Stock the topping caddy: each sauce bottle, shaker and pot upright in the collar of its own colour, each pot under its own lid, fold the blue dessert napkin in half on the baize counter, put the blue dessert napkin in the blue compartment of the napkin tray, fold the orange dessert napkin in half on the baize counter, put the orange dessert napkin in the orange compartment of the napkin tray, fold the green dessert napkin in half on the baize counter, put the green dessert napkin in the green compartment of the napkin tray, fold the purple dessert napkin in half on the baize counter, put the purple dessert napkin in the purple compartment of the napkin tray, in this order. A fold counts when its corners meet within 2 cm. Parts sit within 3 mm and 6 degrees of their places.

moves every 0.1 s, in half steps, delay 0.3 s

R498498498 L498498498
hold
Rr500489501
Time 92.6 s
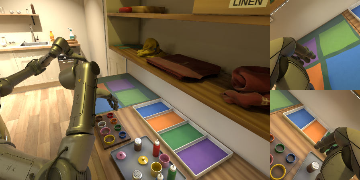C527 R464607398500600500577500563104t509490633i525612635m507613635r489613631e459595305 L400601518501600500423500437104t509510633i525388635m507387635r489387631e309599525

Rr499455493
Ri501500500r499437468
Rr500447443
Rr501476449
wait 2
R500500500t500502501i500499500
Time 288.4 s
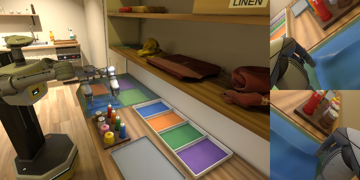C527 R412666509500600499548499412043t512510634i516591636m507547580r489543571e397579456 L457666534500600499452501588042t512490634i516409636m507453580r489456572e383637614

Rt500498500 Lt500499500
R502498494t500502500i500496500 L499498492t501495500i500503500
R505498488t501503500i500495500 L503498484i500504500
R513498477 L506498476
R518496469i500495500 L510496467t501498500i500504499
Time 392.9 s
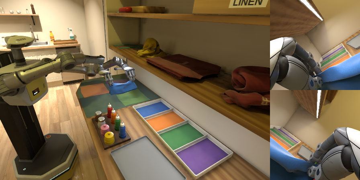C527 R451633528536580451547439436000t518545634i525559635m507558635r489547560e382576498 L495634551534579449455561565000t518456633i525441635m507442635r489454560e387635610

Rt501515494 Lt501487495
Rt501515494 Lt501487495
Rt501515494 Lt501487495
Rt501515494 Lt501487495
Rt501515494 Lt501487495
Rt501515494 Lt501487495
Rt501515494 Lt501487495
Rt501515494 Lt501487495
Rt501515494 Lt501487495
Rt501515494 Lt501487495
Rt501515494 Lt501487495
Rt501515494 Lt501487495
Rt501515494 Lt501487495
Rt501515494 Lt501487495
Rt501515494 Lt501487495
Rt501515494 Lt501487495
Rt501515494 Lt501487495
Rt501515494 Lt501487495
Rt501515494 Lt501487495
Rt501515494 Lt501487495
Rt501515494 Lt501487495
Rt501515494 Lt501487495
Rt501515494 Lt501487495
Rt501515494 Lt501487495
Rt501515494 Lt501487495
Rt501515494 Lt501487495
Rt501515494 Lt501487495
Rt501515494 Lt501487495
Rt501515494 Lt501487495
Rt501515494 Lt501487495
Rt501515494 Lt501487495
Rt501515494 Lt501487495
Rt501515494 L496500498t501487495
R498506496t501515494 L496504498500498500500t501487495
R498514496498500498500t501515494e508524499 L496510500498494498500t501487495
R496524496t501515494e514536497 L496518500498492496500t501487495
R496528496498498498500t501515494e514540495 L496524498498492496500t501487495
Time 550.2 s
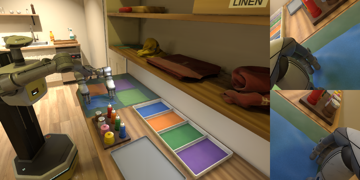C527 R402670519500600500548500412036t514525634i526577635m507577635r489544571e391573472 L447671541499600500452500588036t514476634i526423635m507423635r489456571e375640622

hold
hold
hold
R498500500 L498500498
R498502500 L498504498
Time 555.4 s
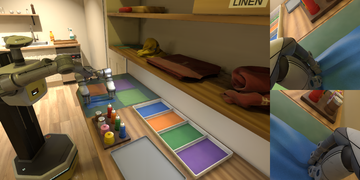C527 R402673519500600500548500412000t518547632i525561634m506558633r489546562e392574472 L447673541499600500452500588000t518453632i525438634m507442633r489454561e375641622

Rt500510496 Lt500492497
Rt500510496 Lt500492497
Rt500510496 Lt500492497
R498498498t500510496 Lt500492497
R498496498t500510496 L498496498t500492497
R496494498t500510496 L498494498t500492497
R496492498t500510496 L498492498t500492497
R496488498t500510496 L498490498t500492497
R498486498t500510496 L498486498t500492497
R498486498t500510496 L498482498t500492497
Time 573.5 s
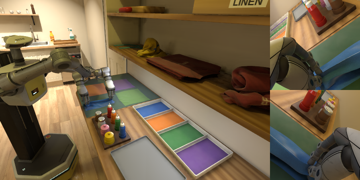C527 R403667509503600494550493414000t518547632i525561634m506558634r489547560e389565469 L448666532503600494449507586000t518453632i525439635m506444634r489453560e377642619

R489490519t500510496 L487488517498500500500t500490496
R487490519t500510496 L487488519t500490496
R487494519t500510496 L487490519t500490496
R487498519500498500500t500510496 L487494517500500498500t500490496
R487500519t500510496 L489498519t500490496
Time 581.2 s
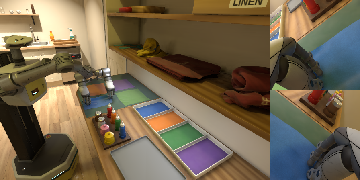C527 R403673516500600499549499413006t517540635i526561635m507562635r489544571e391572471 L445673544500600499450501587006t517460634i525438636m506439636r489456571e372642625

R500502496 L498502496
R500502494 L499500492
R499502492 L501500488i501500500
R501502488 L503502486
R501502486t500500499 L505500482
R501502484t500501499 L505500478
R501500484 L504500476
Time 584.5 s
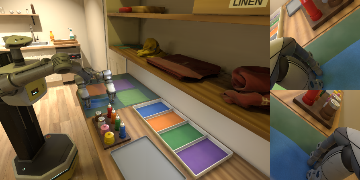C527 R406673506500600499549499413008t516537635i526562636m507562636r489544571e392570463 L449673530500600499450501587007t517461634i526437636m506438635r489456571e380643614

R501500492t500503500 L496500502t501488496i499507498m500506497
Rt501504499m500501500 Lt500491497r500500497
Lt500496498i500502499m500502499r500500497
Rt501504498m500499499 Lt499497499r500500497
Rt501503499 Lt499499500i500502500m500500501r500500497
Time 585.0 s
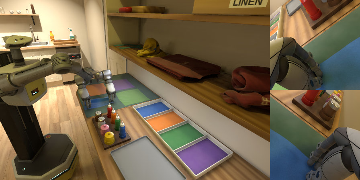C527 R407672505500600499549499413010t516536635i526562636m506563636r489544571e392570461 L449673531500600499450501587000t518453631i525442634m506443633r489456569e379643615

R498500498 Lt499500500i499501500m500499501r500499497
Rt500500501i500500499 Lt499500500r500499497
Lt499507503i500497501m500495502r500500499
R498496498t500499500 L498496498r500502507
R498494498502500500500 L498492498i501497501r500501509
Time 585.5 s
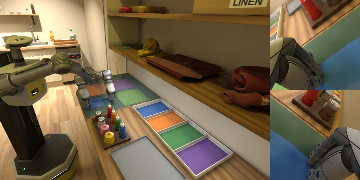C527 R407673505500600499549499413005t517541634i526562636m506562635r489544571e392570462 L449673531500600499450501587000t518454632i525442634m506443634r489456564e379643615

R498490498 L496488498t499503501r500501506
R498484500 L496482498r500499502
R498486500 L496484498t500501500
R498492498 L498490498502502500500
L498496498
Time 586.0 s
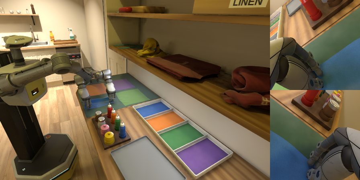C527 R407671505500600500549500413006t517540634i526562635m506562635r489544571e392569461 L448672531500600499450501587006t517460635i526438635m506438635r489457571e380642615

L498498498500500500500
Rt500499500i500501500m501501500
R496494500t499495500i500504500m501505500 L498494498t500503500i500497500m500497500
R494484500t499492500i500508500m500508500 L498488498t499506500i500493500m500493500
R492478501t498490500i500510500m500510500 L498482496t499509499i500490500m500490500
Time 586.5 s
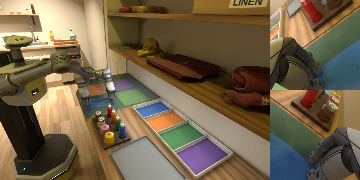C527 R407670505500600500549500413006t517539634i526562635m506562635r489544571e392568460 L448670531500600499451500587006t517461635i526438635m506438635r489456571e380641615

R490480501t498489500i500511500m500511500 L497480492t498511499i500489500m500489500
R492482503500502500500 L497480492500502500500t498510500i500491500m500491500
R492484503 L497482492t499506500
R494488500 L500484494500502500500
R494492500 L498488496
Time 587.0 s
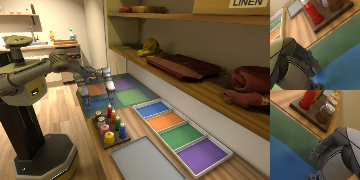C527 R405666505500600500549500413031t515527634i526574635m507575635r489544571e391566460 L448667530500600499451500587028t515471634i526427635m506427635r489456571e381639615

R494494498
L498496498
hold
hold
L498500498
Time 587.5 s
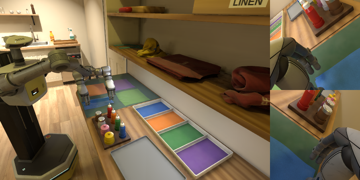C527 R404664506500600500548500412036t514524634i526577635m507577635r489544571e390564460 L448664529499600499452500588036t514475634i526423635m506423635r489456571e382638614

R498502498 L498504498
R498508498 L498508498
R498514496500502500500 L500512496
R498516496 L500514496
R500518496 L500518496
R500520496502500500500 L500520496502500500500
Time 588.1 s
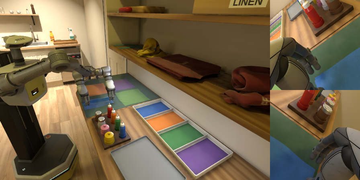C527 R404665506500600500548500412036t514524634i526577635m507577635r489544571e391566461 L448666529499600499452500588036t514475634i526423635m506423635r489456571e382639614

R500518496 L500520496
R500516496 L498516496
R500512496 L498510496
R498508496 L498506496
R498502498
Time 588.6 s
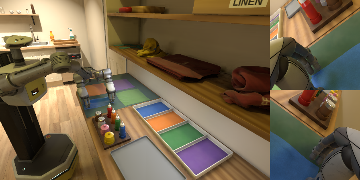C527 R405670505500600500547500412036t514524634i526577635m507577635r489544571e392569461 L449671529499600500452500588036t514475634i526423635m506423635r489456571e381642613

hold
hold
hold
R498500498 L498500500
R498502498 L498502500
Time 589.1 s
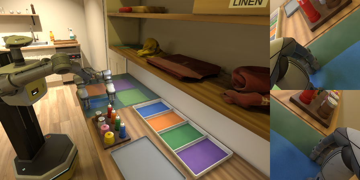C527 R405672505500600500548500412036t514524634i526577635m507577635r489544571e392570461 L449672528499600500452500588036t514475634i526423635m506423635r489456571e381642613

R498504498 L498504498
R498504498 L498506498
R498504498 L498508498
R500506498
R500506498 Lm501499500
hold
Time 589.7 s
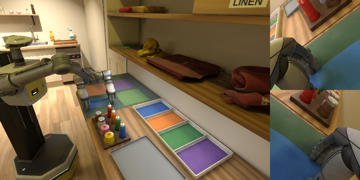C527 R405673505500600500548500412036t514525634i526577635m507577635r489544571e393571461 L449673528500600500452500588036t514476634i526423635m506423635r489456571e381643613

hold
Rm499500501 L498506498
R498504498 Lm500499501
hold
hold
Rm500501501 Lt500500501
hold
Rt500500501
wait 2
Lm499499501
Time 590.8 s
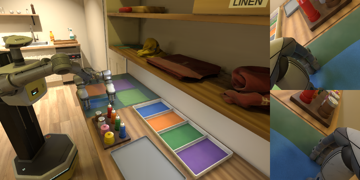C527 R405673505500600500548500412036t514524634i526577635m507577635r489544571e393571461 L449673528499600500452499588036t514476635i526423635m507423635r489456571e381643613

Rt500499500
L498506500500500502500
R498504498500500502500 Lt500500499
hold
R498504498502500500500
Rm500502501 L498506500502500500500
R498506498
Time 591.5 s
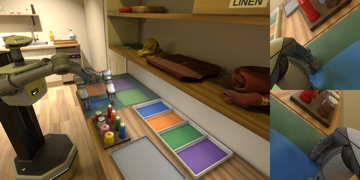C527 R405673505499600500548501412036t514524635i526577635m507577635r489544571e393571461 L449673528499600500452499588036t514476634i526423635m506423635r489456571e381642613

Lm500498500
Rt500499500
hold
Rt500499499 Lm501498501
R498504500t501504500i500498501m500497501 Lt500498500i500503500m501502500
R496504504t501507500i500495500m500493500 L496506504t501494500i500506500m500506500
R492504506t502510500i500491500m500490500 L495506508t501491500i500510500m500509500
R493506508t501505500i500494500m500501500 L493506510t500499500i500502500m499500500
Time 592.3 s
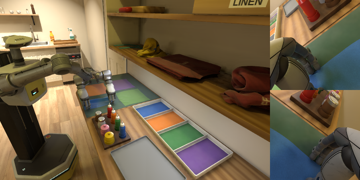C527 R405673505499600501548501412036t514524634i526577635m507577635r489544571e393571461 L449673528499600500452499588036t514476634i526423635m507423635r489456571e381643613

R495504508t501504500i500495500 L493506508t500493499i499505499m500502499r500500499
R494504506t500499500i499500500m500499500 L494506506t501487497i499508498m500506498r500500497
Rt500504499i499497499m500493499r500500499 Lt501484496i499511498m500509498
Rt500510497i499494498m500490498r500500497 L496506502t501488496i499508498r500500497
R498504500t501514495i499492497m500490497 Lt500493498i499506499m500504499r500500497
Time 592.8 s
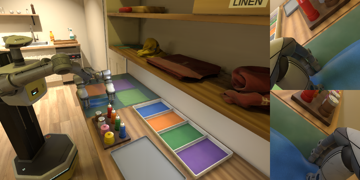C527 R404673507499600501548501412022t516534634i526569636m507574635r489544571e393571462 L448673530499600500452499588020t516465633i526429635m507430634r489456570e380643614

Rt501513496i499493498m500493498r500500497 L498504500t499496499m500503499r500500497
Rt500508497r500500497 L498504498t499497500r500500497
Rt499505499r500500497 Lt499496499i500504499m500503499r500499497
Rt499504499i500497499m500497499r500500497 Lt499496499m500503500r500499497
Rt499504499r500501497 Lt499498500i500503500r500499497
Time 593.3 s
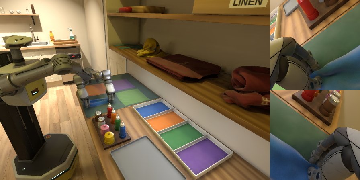C527 R404673507499600501548501412001t518545630i524562633m507563633r489544567e393571463 L448673530499600501452499588002t518455630i525437634m507437633r489456565e380643615

Rt499502500i500497500m500498500r500501497 Lt499500500i500502500m500502500r500499498
Rt499500501i500498501m500499501r500501497 Lt499502501i500501500m500501500
Rt499498501i500499501m500500501 Lt499503501r500499499
Rt499497501r500501499 Lt499504502i500499501m500500501r500500501
Rt499497501 Lt499505502m500499501r500500502
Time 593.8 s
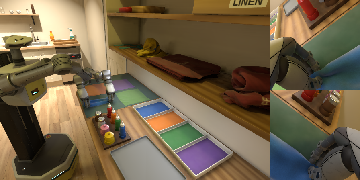C527 R404673507499600501548501412001t518545631i525561634m507562633r489545562e393571463 L448673530499600501452499588002t518456631i525438634m507437634r489455561e380643615

Rt499496502i500501501m500500501r500500502 Lr500501504
Rt499496502r500499503 Lr500501504
Rm500501501r500499504 Lr500501504
Ri501501500m500500501r500499504 Lt499504501r500501503
Lr500501503
Rt500502499i500498499m500498499r500500502 Lt499499500i500501500m500501500
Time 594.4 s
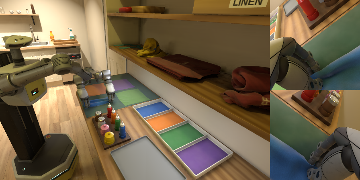C527 R404673507500600501548501412004t517541633i525561635m507562635r489545564e393571463 L448673530499600501452499588005t517459633i525438635m507437634r489455566e380643615

Rt500508497i499495498m500496498r500500499 Lt500493498i500503499m500504499r500500499
Rt501513495i499493498m499493497r500501497 Lt501488496i499506498m500506498r500500497
R498502498t501512496 Lt501488496
Rt501511496r500501497 Lt500489496i499506498m499505498r500500497
Rt500510497r500501497 L498504500t500489496r500499497
R500500498t500510497i498494498 Lt500489496
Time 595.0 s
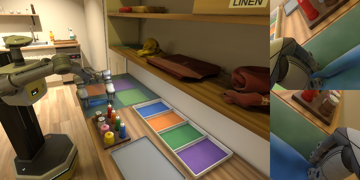C527 R403673507499600501548501412000t518544632i525560634m507560634r489545565e393571462 L448673530499600501452499588001t518457632i525439634m507439634r489456566e380643615

Rt500510497r500501498 L498502500t500489496r500499497
R498498498t500511496i499493498m500495498 Lt500489496i499507498m500505498r500499498
Rt500511496 L498500498t500489496
Rt500511496m500494498 Lt500489496r500499499
Rt501511496i498493497 Lt500489496r500499499
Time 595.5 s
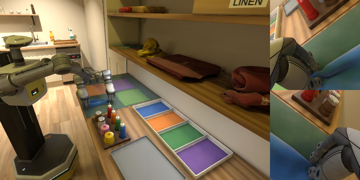C527 R404673507499600501548501412000t518545632i525560635m506559634r489546561e393571462 L448673531499600501452499588001t518456632i525439634m506440634r489455562e380643615

Rt501512496i498492497 Lt501489496
Rt501512496r500500499 Lt501489496
Rt501512495 Lt501489496
Rt501512495m500494497 Lt501489496
Rt501512495 Lt501489496
R498498498t501512496 Lt501489496
R498496498t501512496 L498498498t501489496
R498494498t501512496 L498494498t501489496
R498492500t501512495 L498492498t501489496m500505498
R498488500t501512495 L498488498t501489496m500505498
